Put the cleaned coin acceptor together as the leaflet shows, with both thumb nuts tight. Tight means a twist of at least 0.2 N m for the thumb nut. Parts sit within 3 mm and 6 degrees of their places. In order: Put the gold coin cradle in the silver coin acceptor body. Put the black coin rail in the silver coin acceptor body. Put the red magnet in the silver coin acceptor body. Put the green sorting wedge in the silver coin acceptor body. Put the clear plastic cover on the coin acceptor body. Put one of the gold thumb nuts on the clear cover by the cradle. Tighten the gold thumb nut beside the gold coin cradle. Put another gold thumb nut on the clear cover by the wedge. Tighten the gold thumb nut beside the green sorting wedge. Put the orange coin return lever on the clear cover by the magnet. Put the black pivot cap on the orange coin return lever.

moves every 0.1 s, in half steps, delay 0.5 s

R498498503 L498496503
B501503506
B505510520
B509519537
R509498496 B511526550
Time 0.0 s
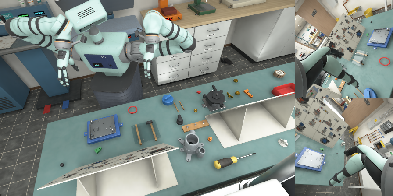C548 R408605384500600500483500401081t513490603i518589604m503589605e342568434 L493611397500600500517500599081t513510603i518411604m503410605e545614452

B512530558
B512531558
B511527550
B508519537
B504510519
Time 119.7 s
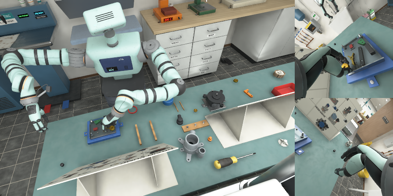C548 R370646350500600500526500403035t512516605i518563605m503563606e316602429 L440668358493600505590504543013t513476604i519454605m503447605e526644399

L505496504498538499500
L503496503501538498500
L506496502500536500500i499507497m500512495
L506496500500536500500
L504496499500536500500t500480493i500508498m500512495
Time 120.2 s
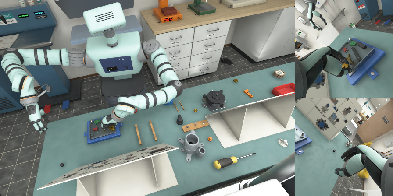C548 R370646350500600500526500403035t512516605i518563605m503563606e316602429 L441668358495600507600505508013t513476604i518455605m504446605e522645398

L504496499498536499500
L504496499499536497500
L504496499501538498500t496482493i500509496m500512495
L504498499500538500500
L503498499498536499500
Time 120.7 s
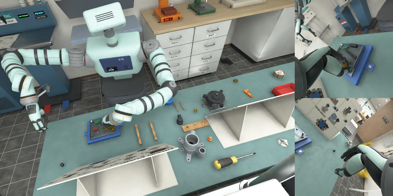C548 R370646350500600500526500403035t512516605i518563605m503563606e316602429 L441668359498600508595505469009t516473604i517455605m504448605e514643395

L503496499499530497500
L503496499499522497500t495483493i499504498m499513494
hold
L500496500498502499500
Lt494484493m501514493
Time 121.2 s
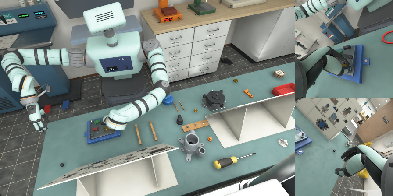C548 R370646350500600500526500403035t512516605i518563605m503563606e316602429 L442668358500600509580505440006t516472604i518458604m505448605e504639393

L501496498501500498500
hold
hold
Lt495488496i499502499m502512495
Lt498496499i500501500m501504499
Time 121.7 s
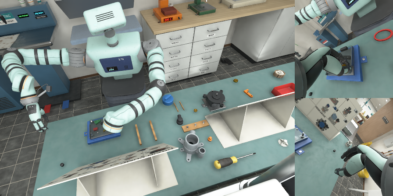C548 R371646350500600500526500403035t512516605i518563605m503563606e316602429 L442668358501600508573505432005t517471603i518459604m502448605e501638393

Lt500501500i500499500m500499500
Li500499500m499499500
Lt499501500i500498500m499499500
Lt499502500i500498500m500498500
Lt498506500i500492500m500495499
Lt496514500i500480500m501489499
Lt495518500i500475500m501489500
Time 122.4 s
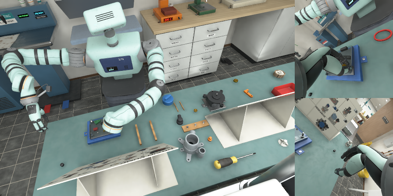C548 R370646350500600500526500403035t512516605i518563605m503563606e316602429 L442668358501600508573505432008t518472604i518457604m502446606e501637392

Lt496512500i499482500m501494500
Lt498503500i499495500
Lt500498501i500502501
Li500503501
hold
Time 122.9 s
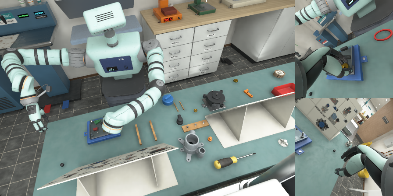C548 R370646350500600500526500403035t512516605i518563605m503563606e316602429 L442668358502600508573505432035t514485604i518439604m503436605e500637392

Lt500499500
hold
hold
L497498501491492501500
L494498498482482502500
L497498497487466502500t500495500i500503500m500501500
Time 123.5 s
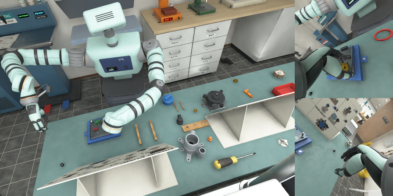C548 R370646350500600500526500403035t512516605i518563605m503563606e316602429 L442668358502600508573504432040t513487605i518434605m503434605e501637392

L500498500495448502500t500499500i500501500
L501498503499428502500
L501496503500414500500
L501496503499408502500
L502496501499406502500e551506518
L502496501499406502500
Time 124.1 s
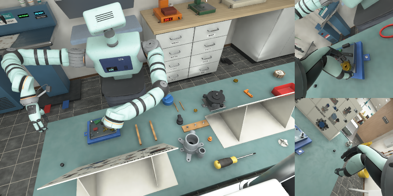C548 R370646350500600500526500403035t512516605i518563605m503563606e316602429 L441668357501600500585499448037t513485605i518436605m503434605e509642394

L501498503499406502500
L501498503499406502500e507476498
L502496501500406500500
L502496501500406500500
L502496501499406502500
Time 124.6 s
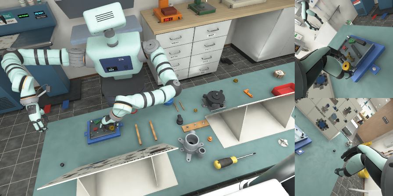C548 R370646350500600500526500403035t512516605i518563605m503563606e316601429 L441668357501600500596499529038t513486605i518436605m503435605e524643398

L502496501500406500500
L504496501501404498500
L503498503501404498500
L503496503499408497500
L504494501499422497500
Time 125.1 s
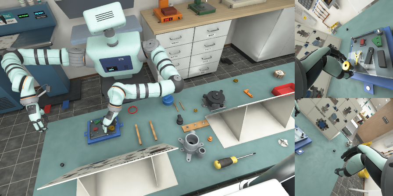C548 R370646350500600500526500403035t512516605i518563605m503563606e316601429 L441668357500600501537499593038t513486605i518436605m503435605e521633396

L502494501501440498500
L501496503500466500500
L503496503500488500500
hold
hold
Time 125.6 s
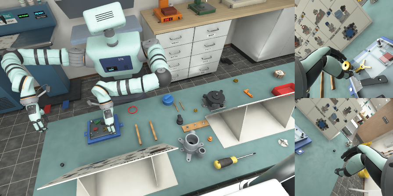C548 R370646350500600500526500403035t512516605i518563605m503563606e316601429 L441669356500600500452500588038t513486605i518436605m503435605e502616393

Lt500498500i500503500m500502500
Lt500495500i500505500m500505500
L501496504i500505500
Lt500495500i500505500m500505500
L501498503t500496500i500505500m500505500
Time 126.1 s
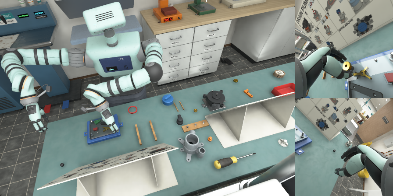C548 R370646350500600500526500403035t512516605i518563605m503563606e316601429 L441668356500600500434500575038t513486605i518436605m503435605e497612393

Lt500496500i500505500m500505500
Lt499500500i500505500m500505500
Lt500501500i500505500m500505500
Li500501500m500505500
Lm500505500
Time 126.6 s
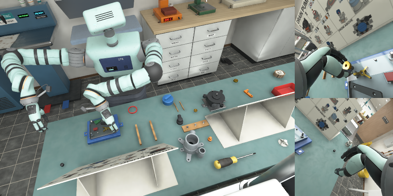C548 R370646350500600500526500403035t512516605i518563605m503563606e316601429 L441668356500600500434500575026t513481605i518442605m503441605e497612393

Lt500495499i500504499m500500499
Lt500489498i500508498m500501499
Lt501486497i499510497m500503498
hold
Li499510497m501505499
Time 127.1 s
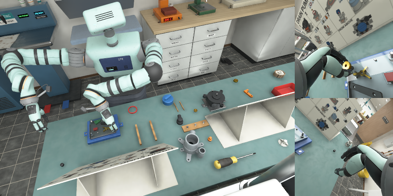C548 R370646350500600500526500403035t512516605i518563605m503563606e316601429 L441668356500600500434500575020t513480605i518447606m503448605e497612393

L503496503500504500500
L501496503500520500500e518526496
L501496503500540500500
L501496503500558500500t500487497m500504498
L501498504499570502500
L501498504499576502500t500485496i500511497
L501496504500578500500t500484495i499512496m500505497
L501496504500578500500t500484495i499513495m500506497
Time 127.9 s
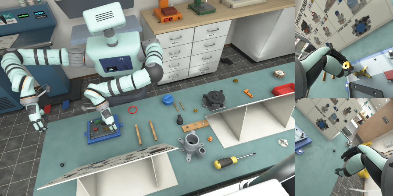C548 R370646350500600500526500403035t512516605i518563605m503563606e316601429 L441668356500600500443500582019t513479605i518447606m504448606e501616393

L501498504499578502500
L501498504499578502500
L501496504502578501500
L501496504502578501500
L501498504501578503500e509534510
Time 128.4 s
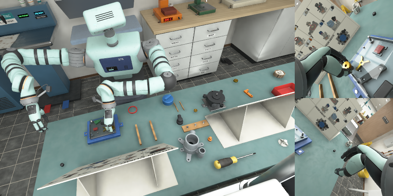C548 R370646350500600500526500403035t512516605i518563605m503563606e316601429 L441668356501600500508499600018t513478604i518447606m503448605e518631395

L501498503501576503500
L501498503500578500500
L501498503500578500500
L501498504500578500500
L503498503500578500500
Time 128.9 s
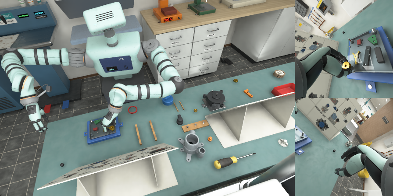C548 R370646350500600500526500403035t512516605i518563605m503563606e316601429 L441668357501600500574499568018t513478604i518448605m503448605e525641398

L503498503500578500500
L503498503500578500500
L503498503500576500500t500483495i499511496
L501496503498564499500
L501498503498548499500
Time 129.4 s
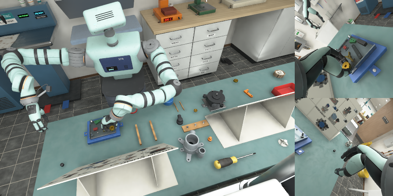C548 R370646350500600500526500403035t512516605i518563605m503563606e316601429 L441669357501600500600499500017t513478604i518448605m503448605e518643396

L501498503499528497500
hold
hold
Lt499487497i500508498m501504499
Lt500496499i500503499m500501499
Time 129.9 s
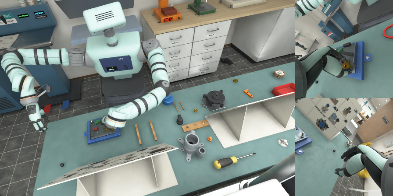C548 R370646350500600500526500403035t512516605i518563605m503563606e316601429 L441669357499600500578501438017t513478604i517448605m503448605e504639393

Lt500501500i500499500m500499500
Lt500501500
Lt500501500i500498500m500498500
Lt500502500i500498500m500497500
Lt499505500i500493500m500493500
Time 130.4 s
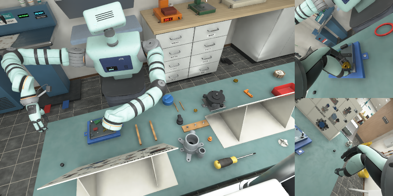C548 R370646350500600500526500403035t512516605i518563605m503563606e316601429 L441669357500600500573500432018t513479604i518448605m503448605e502638393

Lt499507500i500492500m500492501
L501496503t499503500i500493500m500493501
Lt499500500
Lt500498500
hold
L503498503499496502500
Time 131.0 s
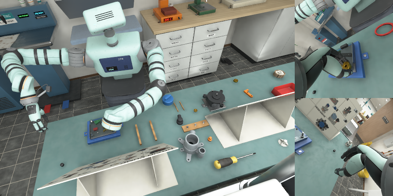C548 R370646350500600500526500403035t512516605i518563605m503563606e316601429 L441669357500600500573500432029t513484605i518442605m503442605e502638393

L501496503500476500500
L501496503500450500500
L503498503500428500500
L503496503499412502500e568530518
L502496501499404502500
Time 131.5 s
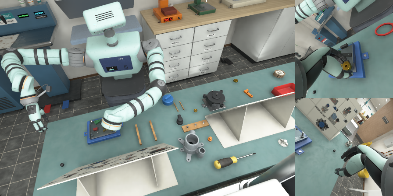C548 R370646350500600500526500403035t512516605i518563605m503563606e316601429 L441669357500600500574500433035t513485605i518437605m503437606e503638393

L502496501499402502500
L502496501499404502500
L501496503499404502500e528484506
L501498503499404502500
L499498502499404502500
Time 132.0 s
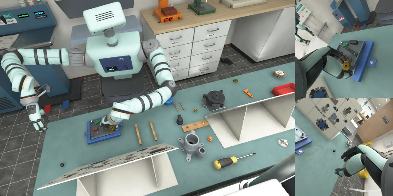C548 R370646350500600500526500403035t512516605i518563605m503563606e316601429 L441669357501600500600499506035t513484605i518437605m503437606e519644397

L502496501500404500500
L502494501500404500500
L501496503500402500500
L501496503500402500500
L504496501501404498500
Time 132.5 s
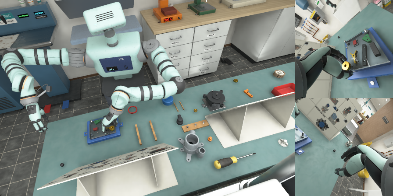C548 R370646350500600500526500403035t512516605i518563605m503563606e316601429 L441669357500600500563499578035t513484605i518437605m503437606e525637398

L504496501499406497500
L503494503499418497500
L503494503501438498500
L503494503501466498500
L503496503500488500500
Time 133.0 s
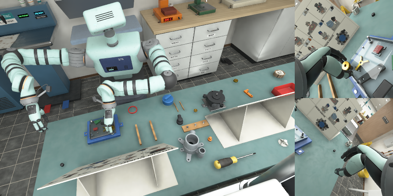C548 R370646350500600500526500403035t512516605i518563605m503563606e316601429 L441669356499600501468499595035t513484605i518437605m503437606e510622393

hold
Lt500497500i500503500m500503500
Lt500494500i500505500m500506500
Li500505500
Lt500495500i500505500m500506500
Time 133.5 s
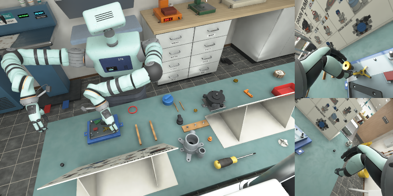C548 R370646350500600500526500403035t512516605i518563605m503563606e316601429 L441668356500600500434500575035t513484605i518437605m503437606e497612393

Lt499500500i500505500m500506500
Lt500501500i500505500m500506500
Li500505500m500506500
Lt500497499i500501499m500501499
Lt501490498i500504499m501502499
